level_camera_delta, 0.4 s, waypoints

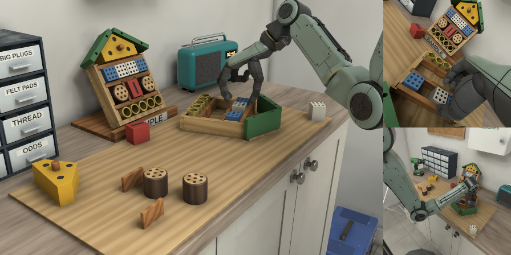R 140 380 1094, -1 100 0, -94 -1 34, 52, tips 19 21 149, 31 92 150, 8 92 150, -13 48 80. Base. Camera 469, 0 40 92, 100 0 0

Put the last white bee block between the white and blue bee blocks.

R569475506499537499502t500499500i500500500m500500500r500500500 B500500500
